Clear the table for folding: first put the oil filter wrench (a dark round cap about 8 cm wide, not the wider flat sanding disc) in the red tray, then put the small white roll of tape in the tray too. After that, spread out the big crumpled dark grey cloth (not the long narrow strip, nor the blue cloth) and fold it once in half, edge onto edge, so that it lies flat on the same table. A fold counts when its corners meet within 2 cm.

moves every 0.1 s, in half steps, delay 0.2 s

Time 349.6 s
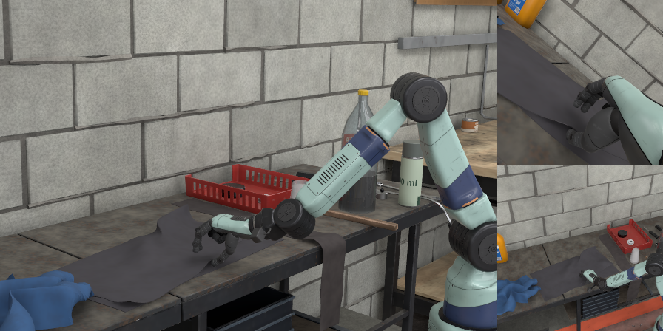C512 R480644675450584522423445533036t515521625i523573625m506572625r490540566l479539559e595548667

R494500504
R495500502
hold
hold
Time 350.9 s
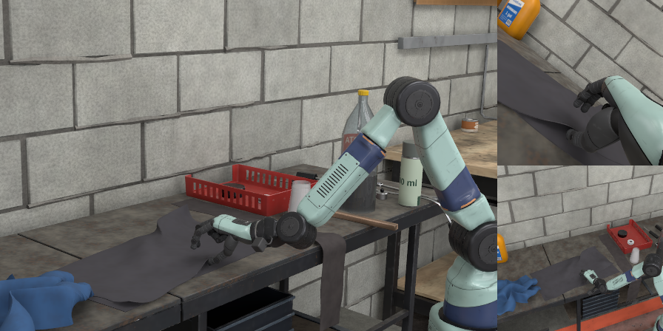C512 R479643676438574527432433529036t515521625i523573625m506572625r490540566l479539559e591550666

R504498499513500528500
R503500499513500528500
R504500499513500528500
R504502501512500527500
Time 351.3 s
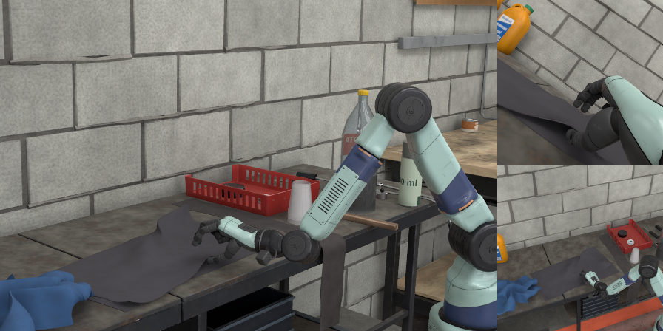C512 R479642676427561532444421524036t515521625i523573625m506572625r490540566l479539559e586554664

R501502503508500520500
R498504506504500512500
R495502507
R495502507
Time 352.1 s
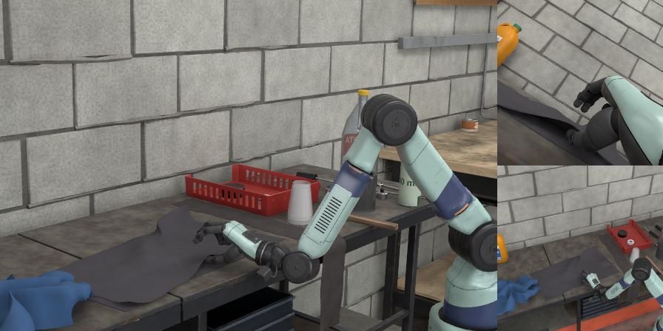C512 R479642677418545536458411518036t515521625i523573625m506572625r490540566l479539559e579560662

hold
hold
R500500506
R499498515500502500500
R499498521
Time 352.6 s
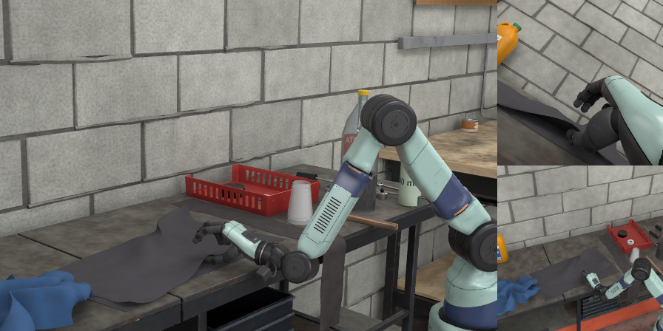C512 R479642678418545536458411518036t515521625i523573625m506572625r490540566l479539559e579560662

R500498523499504497500
R500498523
R500500523499504497500
R501500526
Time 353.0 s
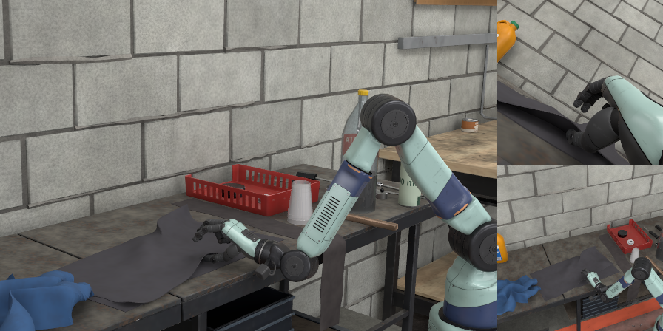C512 R479641681419546537458411519036t515521625i523573625m506572625r490540566l479539559e579559663

R501500526499504497500
R505500529
R506500532499504497500
R509500535499504496500
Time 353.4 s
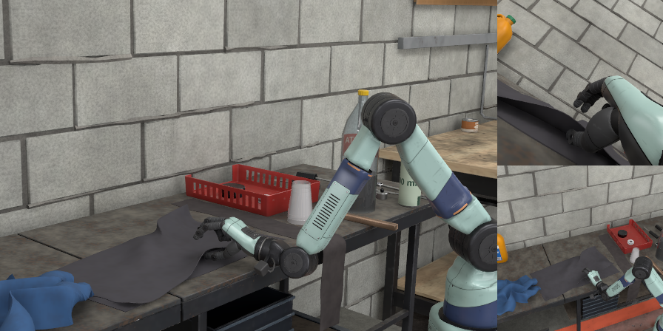C512 R479641684420547538458412520036t515521625i523573625m506572625r490540566l479539559e579559664

R510498533498504495500
R510498533
R509498535498502495500
R510500538498504495500
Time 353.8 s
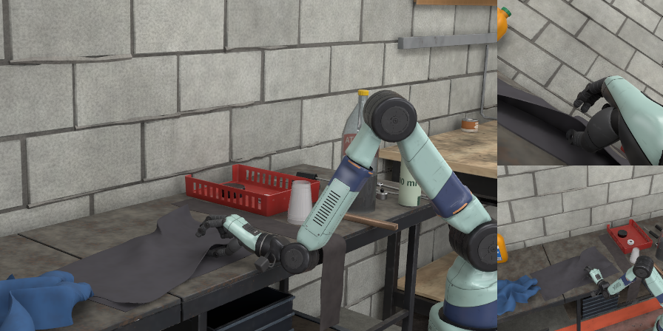C512 R480642689422549539456413522036t515521625i523573625m506572625r490540566l479539559e580558666

R510500538498504495500
R510500538498504495500
R511500540498504495500e509490522
R511500540498504495500
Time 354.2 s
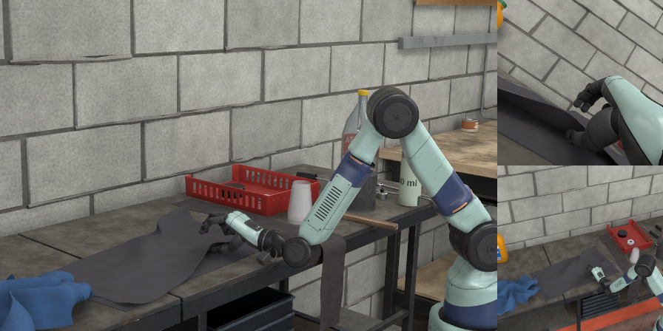C512 R482641695424551540454414524036t515521625i523573625m506572625r490540566l479539559e582556668

R511500540498504495500
R511500542498504495500
R511500542498504495500
R511500542498504495500
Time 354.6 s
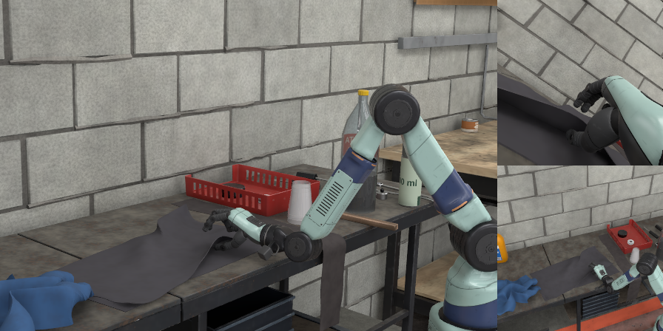C512 R483642702426554540453416526036t515521625i523573625m506572625r490540566l479539559e583555671

R510498538497504497500
R506500525
hold
hold
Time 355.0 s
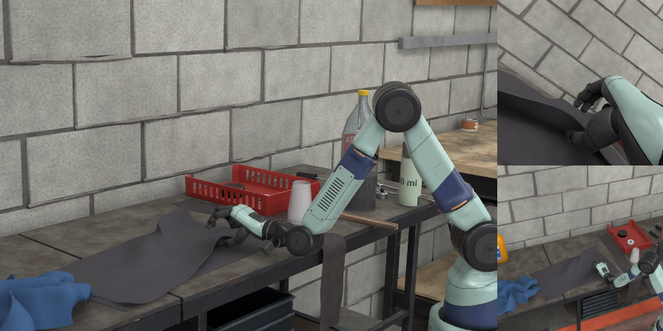C512 R485642708429557541451417528036t515521625i523573625m506572625r490540566l479539559e585554673

R501500503
hold
hold
R505500515499502497500
R509500529
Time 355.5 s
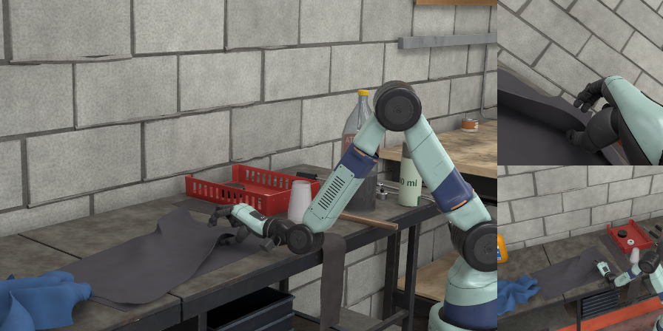C512 R486642710429557541451418529036t515521625i523573625m506572625r490540566l479539559e585554674

R513500541499504497500
R514500543499504497500
R516500544
R518498546499502497500
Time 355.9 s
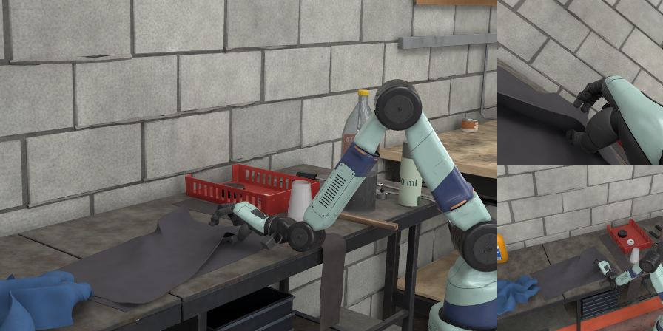C512 R487642714430558542450419530036t515521625i523573625m506572625r490540566l479539559e586553675

R516500546497502497500
R516498546497504497500
R516500546
R516500546499504497500
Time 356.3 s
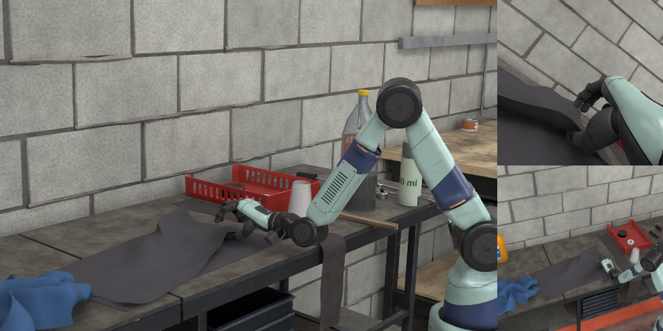C512 R490642722432560542450420532036t515521625i523573625m506572625r490540566l479539559e587552677

R516500546
R516500544499502497500
R516500540499502497500
R516500538499504497500
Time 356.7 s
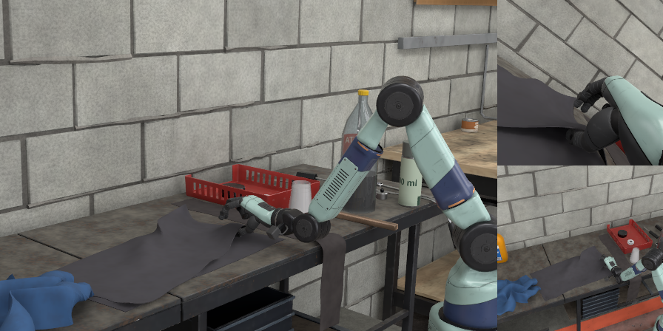C512 R492642729433561543449421533036t515521625i523573625m506572625r490540566l479539559e588552680

R513500534497504497500
R513500534
R513500534499504497500
R514500533499502497500
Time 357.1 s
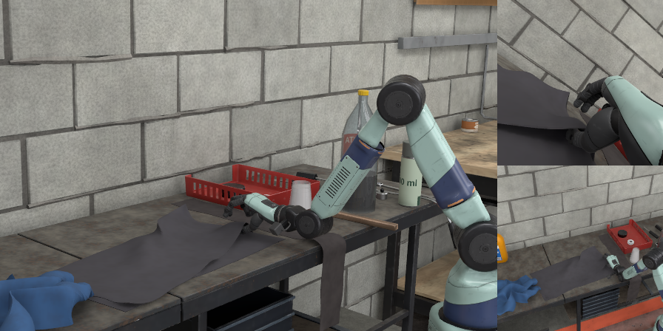C512 R495642735435562544449422535036t515521625i523573625m506572625r490540566l479539559e589551682

R514500533499504497500
R514500533
R509500522499502497500
hold
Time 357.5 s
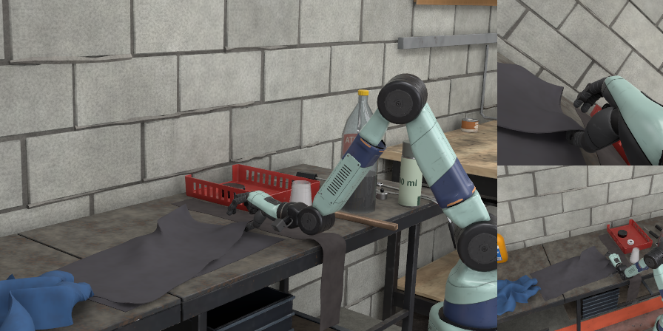C512 R497642740437563544448423537036t515521625i523573625m506572625r490540566l479539559e590551684

hold
hold
hold
R494500500
R488500498
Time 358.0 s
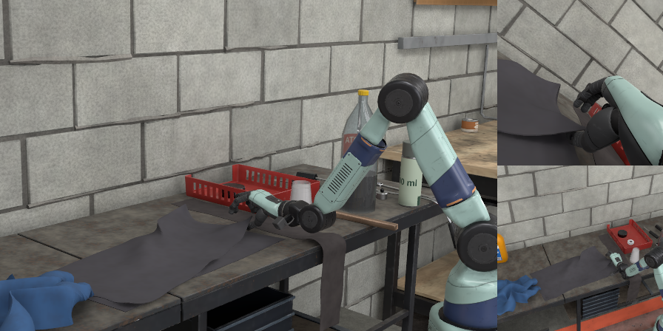C512 R498642743437564544448423537036t515521625i523573625m506572625r490540566l479539559e591551684

R486500497
hold
hold
hold
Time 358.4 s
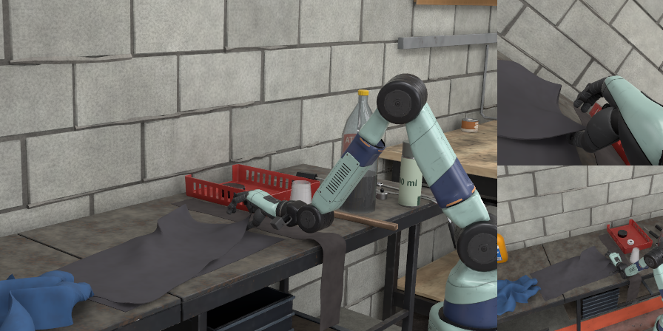C512 R497642742438564544448423537036t515521625i523573625m506572625r490540566l479539559e590551684

hold
Rt500507500i500495500m500495500
hold
Rt500507500i500495500m500495500
Rt500506500i500495500m500495500
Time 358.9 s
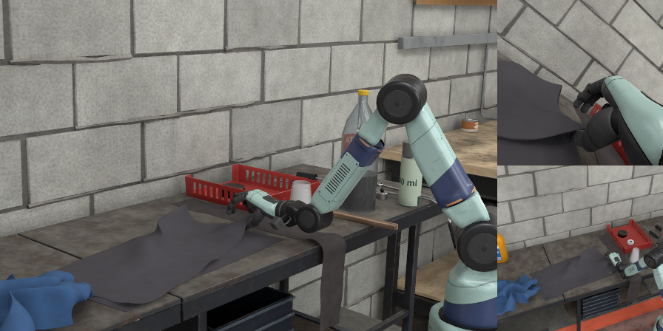C512 R496642742437564544448423537031t515524625i523570626m506570625r490540566l479539559e590551684

Rt500505500i500495500m500495500
Rt500505500i500495500m500495500
Rt500505500i500494500m500495500
Rt500505500i500495500m500495500
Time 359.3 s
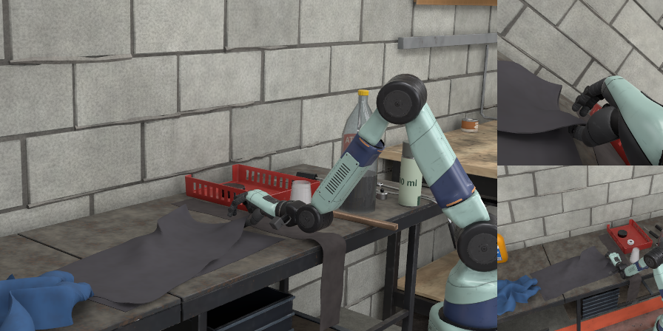C512 R496642742437564544448423537017t515532625i523564626m506563625r490540566l479539559e590551684

Rt500506500i500494500m500495500
Rt500506500i500494500m500495500
Rt500506500i500494500m500495500
Rt500507500i500493500m500495500
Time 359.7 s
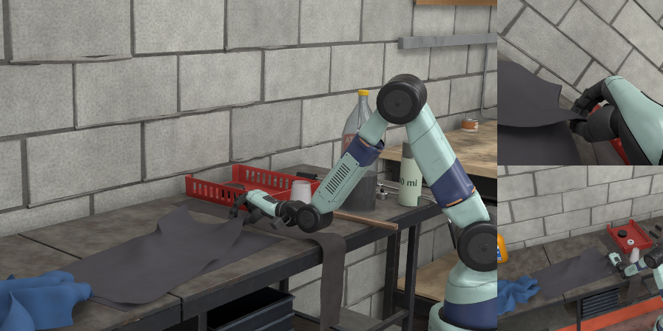C512 R496642742437564544448423537004t515538625i524557626m506557625r490540566l479539559e590551684

Rt500508499i500492499m500494500
Rt499503499i499492498m500493499
Ri499495498m500491498
Rt500523493i497490497m499491495r500500499l500500499
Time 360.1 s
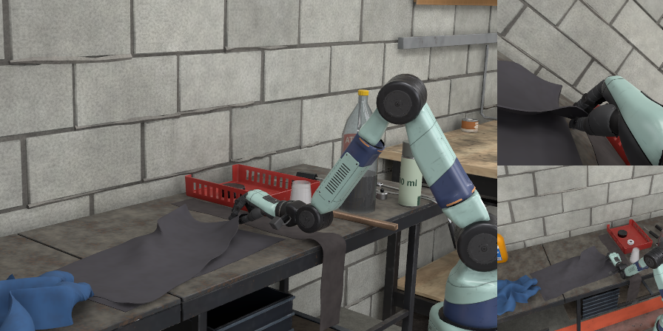C512 R496642742437564544448423537001t516538627i525553627m506555627r490540566l479539559e590551684

Rt503537486i495486494m498487491r500500497l500500497
Rt505548478i494481491m498482487
Ri494479490r500500497l501500497
Rm502481488r500500497l501501498
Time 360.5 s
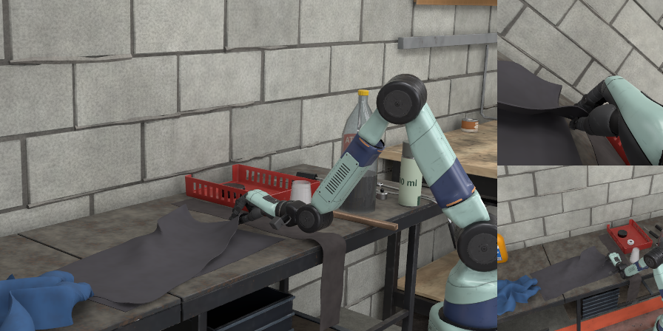C512 R496642742437564544448423537000t514539626i523553627m503553627r490540564l479539557e590551684

R501502498t505544478l501501498
R503504499i494477490r500500497l500500498
R503506497l500500498
R505506498r500501497l500500498
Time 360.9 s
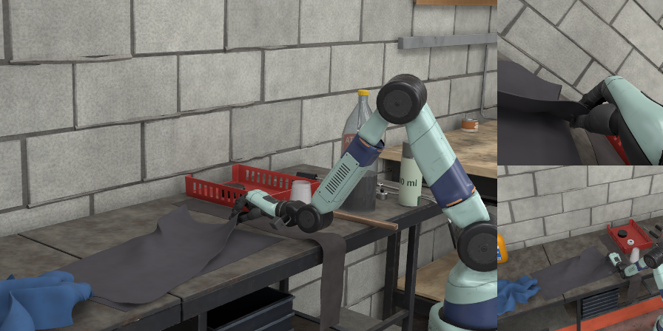C512 R496642742437564544448423537000t516540626i524554627m506554627r490540561l479540554e590551684

R503506497l500501498
R503506497r500501498
R503506497l500501499
R505506498r499501499l500501499
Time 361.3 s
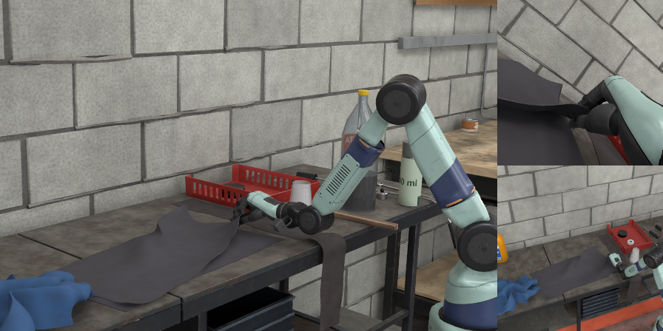C512 R497643742437564544448423537000t516539626i524553626m506554627r490541558l479540552e590551684

R503506497r499501499
hold
R501502498r500501499
hold
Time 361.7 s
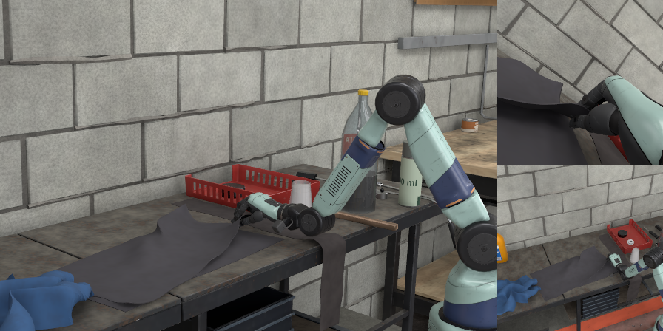C512 R498644741437564544448423537000t516539626i524553626m506554627r490542557l478542551e589551684

Rr500501499
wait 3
R505480491498502499500
R512458483499502497500
R516440474497504497500
R518436472498504495500
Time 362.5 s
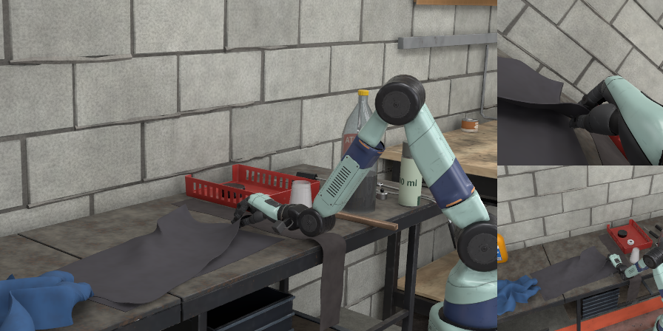C512 R498644741438564544448423537000t516539626i524553626m506554627r490543556l478542551e589551684

R519434471497506497500
R520432467497506497500
R522432463497506497500
R521430459496506494500
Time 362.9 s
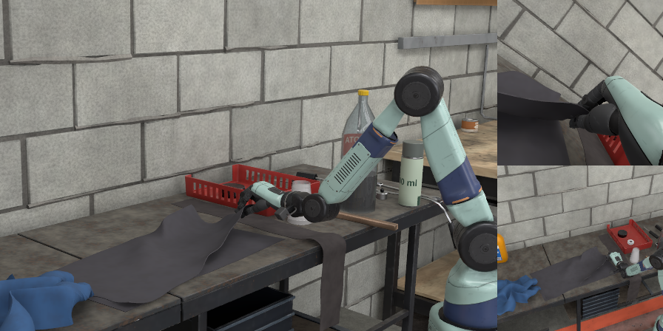C512 R501634737440566545447425540000t516540626i525553626m506554627r490543556l478542551e600545680

R522428457
R524428457496506494500
R523434459
R520440462496504494500
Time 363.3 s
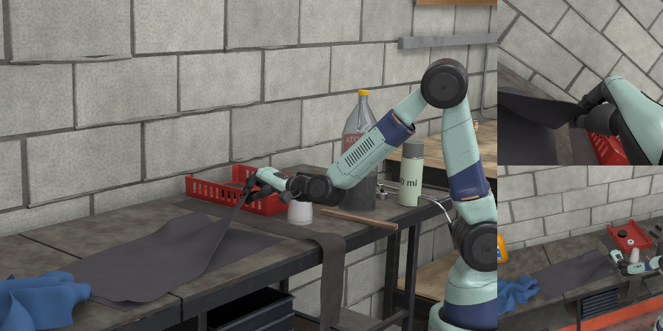C512 R504623731443568546447427543000t516540626i525553626m506554627r490543556l478542551e613540676

R514460473497502497500
hold
R502492494
hold
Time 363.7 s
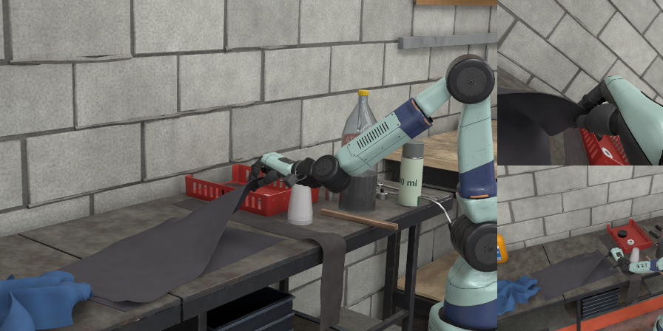C512 R508613724446571546446429546000t516540626i525553626m506554627r490543556l478542551e626537674

hold
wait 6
R503502499
R513518500501498503500
R525536500
